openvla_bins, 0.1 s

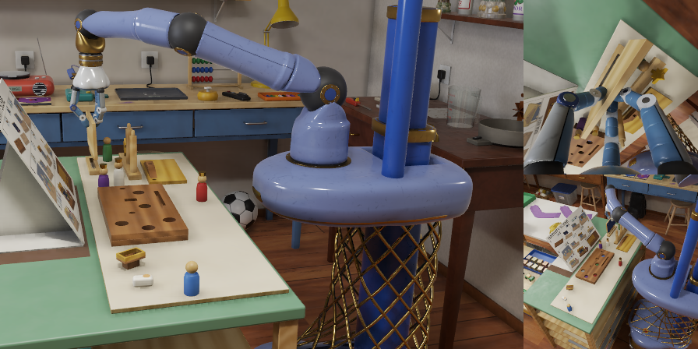R -444 -138 1722, -5 95 30, 95 -5 32, 3, tips 0 -14 146, 6 5 145, -4 5 145. Base. Camera 521, 4 -96 -29

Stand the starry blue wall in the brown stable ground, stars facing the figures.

131 124 122 129 117 124 24 128 128 128 128 128 128 128 128 128 128 128 128
